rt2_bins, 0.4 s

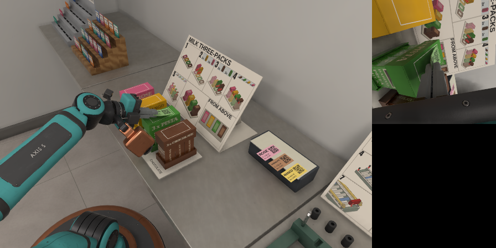R 368 93 152, 91 3 -42, 42 1 91, 0. Base. Camera 80 -555 694, 42 64 -64, 84 -54 0

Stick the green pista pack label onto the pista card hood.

0 128 128 126 128 128 128 246 128 128 128
